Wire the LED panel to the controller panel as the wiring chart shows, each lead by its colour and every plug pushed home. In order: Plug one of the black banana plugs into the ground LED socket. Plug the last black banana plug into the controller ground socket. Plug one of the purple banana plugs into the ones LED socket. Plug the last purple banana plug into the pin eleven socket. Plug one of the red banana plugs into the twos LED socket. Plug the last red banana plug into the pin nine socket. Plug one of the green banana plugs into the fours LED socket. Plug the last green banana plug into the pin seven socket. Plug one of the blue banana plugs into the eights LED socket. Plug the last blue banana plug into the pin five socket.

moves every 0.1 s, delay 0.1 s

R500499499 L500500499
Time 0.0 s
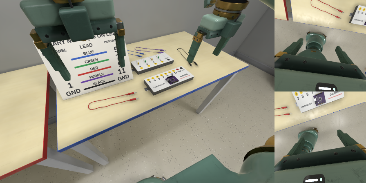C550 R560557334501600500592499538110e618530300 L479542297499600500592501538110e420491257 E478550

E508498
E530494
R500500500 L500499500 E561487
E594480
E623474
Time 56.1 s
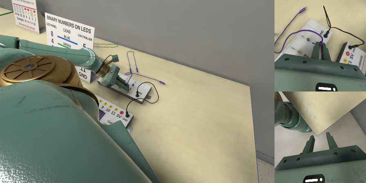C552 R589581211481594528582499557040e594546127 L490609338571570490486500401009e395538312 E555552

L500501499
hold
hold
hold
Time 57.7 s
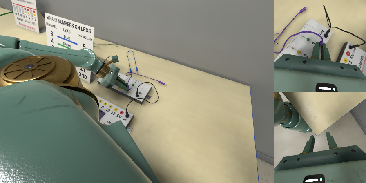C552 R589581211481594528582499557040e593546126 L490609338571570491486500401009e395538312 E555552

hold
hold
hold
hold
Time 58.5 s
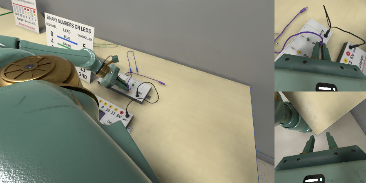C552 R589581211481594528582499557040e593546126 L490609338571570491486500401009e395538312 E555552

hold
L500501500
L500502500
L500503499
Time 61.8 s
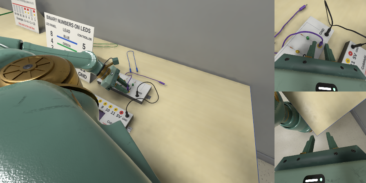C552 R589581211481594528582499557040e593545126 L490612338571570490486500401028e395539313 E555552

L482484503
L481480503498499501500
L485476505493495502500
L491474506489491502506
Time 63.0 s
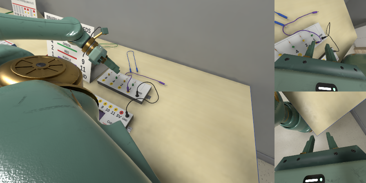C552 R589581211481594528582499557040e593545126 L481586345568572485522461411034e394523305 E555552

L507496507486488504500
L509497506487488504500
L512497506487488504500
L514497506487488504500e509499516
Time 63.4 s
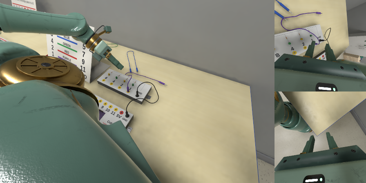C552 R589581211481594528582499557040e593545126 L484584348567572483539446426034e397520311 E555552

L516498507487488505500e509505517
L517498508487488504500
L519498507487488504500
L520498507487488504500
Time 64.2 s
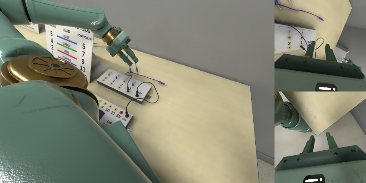C552 R589581211481594528582499557040e593545126 L500583353565573477566432469034e407520326 E555552

L521498506487488504500
L520499506487488504500
L519499506487488504500
L519499505487488504500
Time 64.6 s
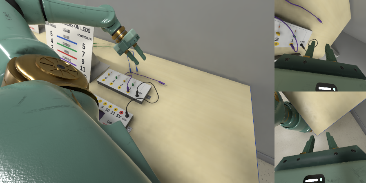C552 R589581211481594528582499557040e593545126 L508582356564573474574433495034e413523333 E555552

L518500504488488505500
L517502504488488506500
L518504504488488506500
L521506505488488506500
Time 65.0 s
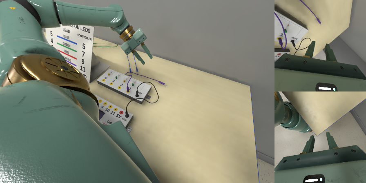C552 R589581211481594528582499557040e593545126 L516582358563573472578440520034e419529339 E555552

L522509505488488506500
L521511504487488506500
L520513503487488506500
L520515503488488506500
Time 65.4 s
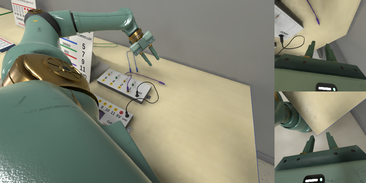C552 R589581211481594528582499557040e593545126 L525587360561572468577454543034e426539344 E555552

L519517501488488506500
L518518500488488506500
L515518500488488506500
L512518500488488506500
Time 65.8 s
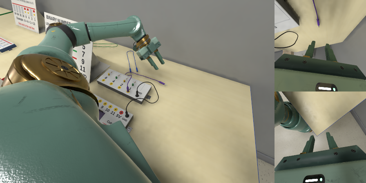C552 R589581211481594528582499557040e593545126 L533594360560572466571470563034e434549348 E555552

L510519497488488507500
L509521495488488507500
L507523496489489506500
L504524497491491505500
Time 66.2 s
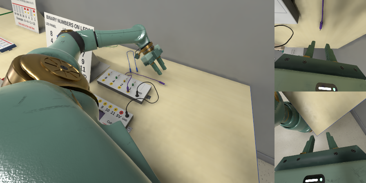C552 R589581211481594528582499557040e593545126 L537602359559571463561490578034e439555349 E555552

L503520498494493504500
L502514498496495503500
L501507499
L500502499499499500500
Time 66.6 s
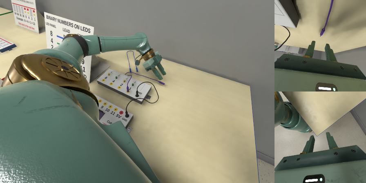C552 R589581211481594528582499557040e593545126 L539610358559571462554500584034e442559348 E555552

hold
L500499500500500500500
hold
hold
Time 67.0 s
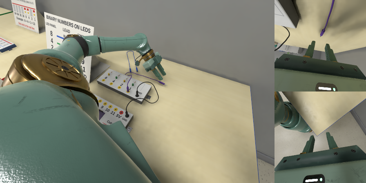C552 R589581211481594528582499557040e593545126 L539610358559571462554500584034e442559348 E555552

L500502499
L500505499500501500500
L500508499500502500500
L500510499500503500500
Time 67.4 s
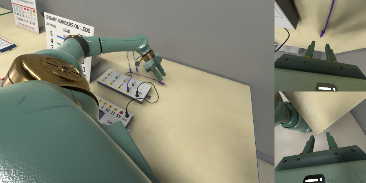C552 R589581211481594528582499557040e593545126 L539612358559571461554500584034e442560348 E555552

L501514499500503500500
L500516499500502500500
L500515499
L499512499
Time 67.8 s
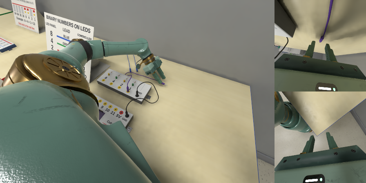C552 R589581211481594528582500557040e593545126 L539618358557571459557501582034e445563348 E555552

L499509499
L500506500
hold
hold
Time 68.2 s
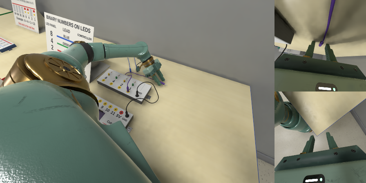C552 R589581211481594528582499557040e593545126 L539621358557571459557501582034e445565347 E555552

hold
L500499500500500500466
hold
hold
hold
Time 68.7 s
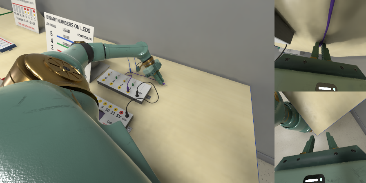C552 R589581211481594528582499557040e593545126 L539621358557571459557501582010e446565347 E555552

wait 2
L499494499502502499500
L498488499504504498500
L498480501506507496500
L497474502507509494500
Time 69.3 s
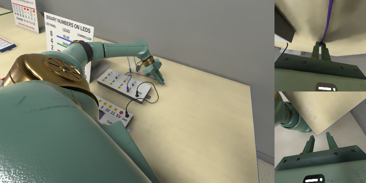C552 R589581211481594528582500557040e593545126 L539619358557571460559497580009e445564348 E555552

L496471501509512493500
L494470500510513493500
L492470499511513493500
L490471497511513492500
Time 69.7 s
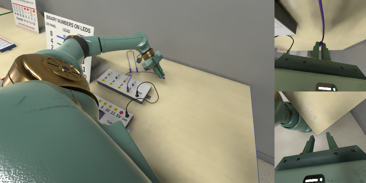C552 R589581211481594528582500557040e593545126 L537608358558571460570482569009e442559348 E555552

L487472495511514492500
L485474494511514492500
L485475493511513492500
L486478492511513492500
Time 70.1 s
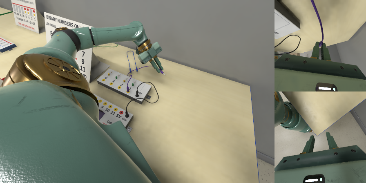C552 R589581211481594528582500557040e593545126 L532596357558572461579463549009e435552348 E555552

L486481492511514493500
L486484492511514493500
L485487491510513493500
L484487491510513492500
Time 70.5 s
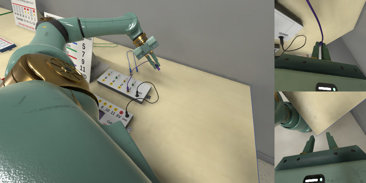C552 R589581211481594528582500557040e593545126 L526588354558572462581448526009e429544346 E555552

L484487490511513492500
L484488489511513493500
L483489488511514493500
L483489488511514493500
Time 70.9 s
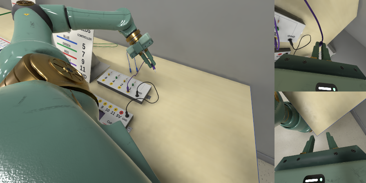C552 R589581211481594528582500557040e593545126 L520583350559571462578437502009e422532342 E555552

L482490487511513492500
L482492486511513492500
L482493486511514493500
L482495486511514493500
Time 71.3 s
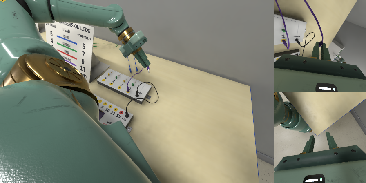C552 R589581211481594528582500557040e593545126 L513580344560571463568431477009e416522336 E555552

L482496486511513493500
L482497487511513493500
L482498487511514493500
L483501487511514493500
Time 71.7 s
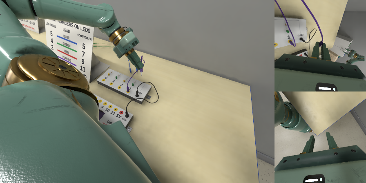C552 R589581211481594528582500557040e593545126 L505578339560571463554430453009e411517329 E555552

L483503486512513493500
L482504486512513493500
L482506486511513493500
L483508486511514493500
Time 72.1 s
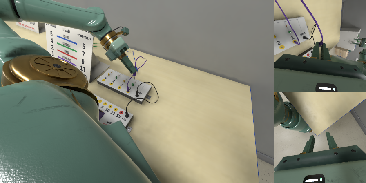C552 R589581211481594528582500557040e593545126 L498579333560571464536435432009e405516321 E555552

L483509486511514493500
L482509485512513493500
L482510485512513493500
L483511485512513493500
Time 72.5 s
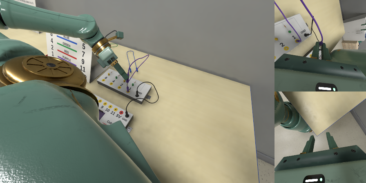C552 R589581211481594528582500557040e593545126 L491583327561571464514445418009e399517314 E555552

L484512485511513493500
L485512486511513494500
L487512486511514494500
L488513486511514493500
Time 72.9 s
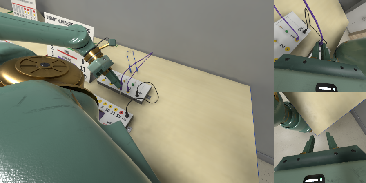C552 R589581211481594528582500557040e593545126 L484588321561570464493460409009e395520306 E555552

L489514485512513493500
L490516485512513493500
L490518487512513494500
L490521489511513494500
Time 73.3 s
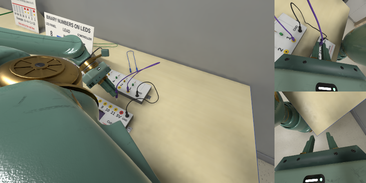C552 R589581211481594528582499557040e593545126 L480594315562570464471478407009e391525299 E555552

L492521492510512494500e495517491
L495520494509510495500
L498517496507507497500
L499513497505505498500
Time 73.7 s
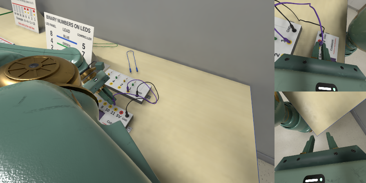C552 R589581211481594528582500557040e593545126 L477602312562570464454495411009e389531296 E555552

L499507499503503499500
hold
hold
hold
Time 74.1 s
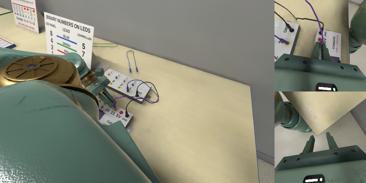C552 R589581211481594528582499557040e593545126 L477606311561570464450500414009e389533296 E555552

hold
hold
hold
L500501500
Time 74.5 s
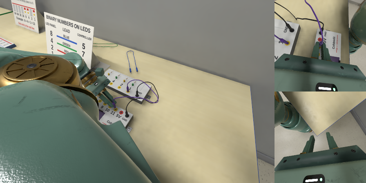C552 R589581211481594528582499557040e593545126 L477606311561570464450500414009e389533296 E555552

L500502501
L501502501
L500502500
L500503499
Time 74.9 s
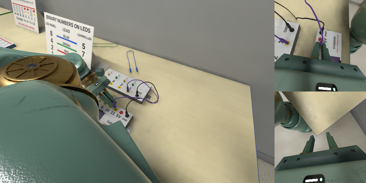C552 R589581211481594528582499557040e593545126 L477607311561570464450500414009e389534297 E555552

L500503500
L500502500
hold
L501501500
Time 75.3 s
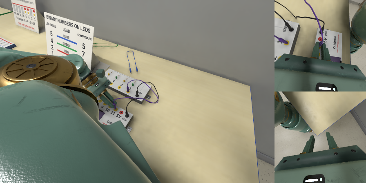C552 R589581211481594528582499557040e593545126 L477608311561570464450500414009e390534297 E555552

hold
hold
L501501500
hold
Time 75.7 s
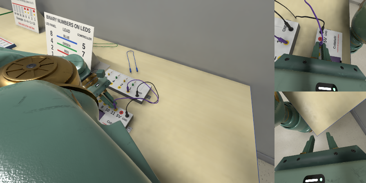C552 R589581211481594528582499557040e593545126 L477608311561571464450500414009e390534297 E555552

L501502501
L501504501
L501505501
L501506501
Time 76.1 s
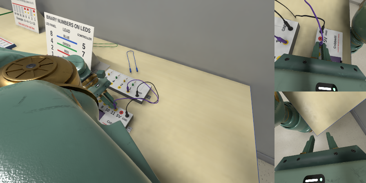C552 R589581211481594528582499557040e593545126 L477609311561570464450499414009e390534298 E555552

L501506500
L500506500
L500506500
L501506500
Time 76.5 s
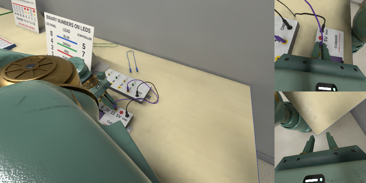C552 R589581211481594528582499557040e593545126 L477611311562570464450500414009e390535299 E555552

L501505500
hold
hold
hold
L501503501
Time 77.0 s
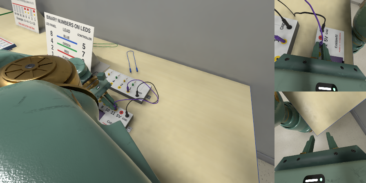C552 R589581211481594528582499557040e593545127 L477612311562570464450500414009e390536299 E555552

L501502501
L501501501
L501500501
L501499500
hold
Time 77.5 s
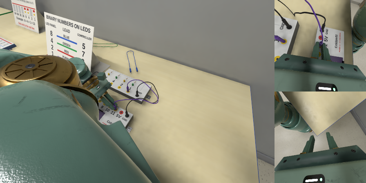C552 R589581211481594528582499557040e593545126 L477611311561570464449500414009e390536299 E555552

hold
L501500500500500499519
L500499501
L497496502500499500500
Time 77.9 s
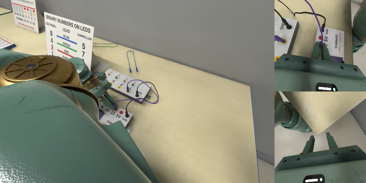C552 R589581211481594528582499557040e593545126 L477611311561570464450500414010e390535299 E555552

L493493504
L488489506498498501500e496496488
L484486509497497501500
L484485510496496502500
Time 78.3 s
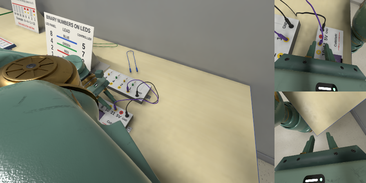C552 R589581211481594528582499557040e593545126 L474609313561571464451499413028e389534296 E555552

L486486508494494503506
L489487508493492504500
L490487507492491505500
L490488506491490506500
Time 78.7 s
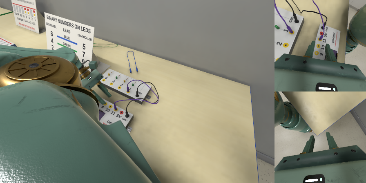C552 R589581211481594528582500557040e593546126 L468603317562570465459490409034e389529292 E555552

L491488506491490506500
L492489505491491505500
L493489504491491505500
L493490503491490505500
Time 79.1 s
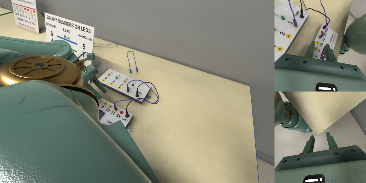C552 R589581211481594528582499557040e593546126 L465598319561571464473475407034e390523292 E555552

L494490503491490505500
L495491503491490505500
L497493503491490506500
L498494503492491505500
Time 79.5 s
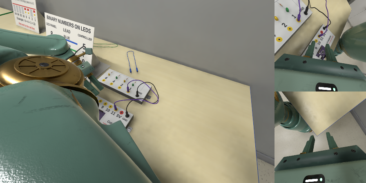C552 R589581211481594528582499557040e593546126 L462594321561571464490462408034e391517292 E555552

L499495502493493504500
L499496501494495503500
L500498500496496502500
L500499500
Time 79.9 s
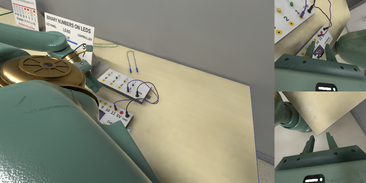C552 R589581211481594528582499557040e593546126 L461592321560571463502452412034e393513294 E555552

hold
hold
hold
B499501501
B497505505
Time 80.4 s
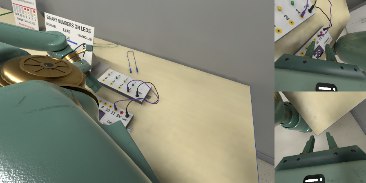C552 R589581211481594528582499557040e593546126 L461592321560571463504451413034e393512294 E555552

B493512512
B490518518
B486524524
B483529529
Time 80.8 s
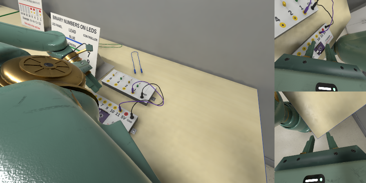C552 R589581211481594528582500557040e593545127 L461592321560571463504451413034e393512294 E555552

B480533533
B477537537
B475540541
B474542543
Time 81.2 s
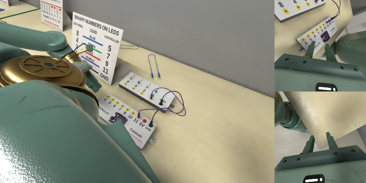C552 R589581211481594528582500557040e593546126 L461592321560571463504451413034e393512294 E555552

B473544544
B473544543
B473543543
B475541541
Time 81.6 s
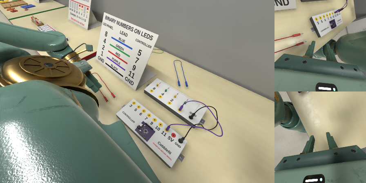C552 R589581211481594528582500557040e593546126 L461592321560571463504451413034e393512293 E555552

B477538539
B479535535
B481531531
B484526526
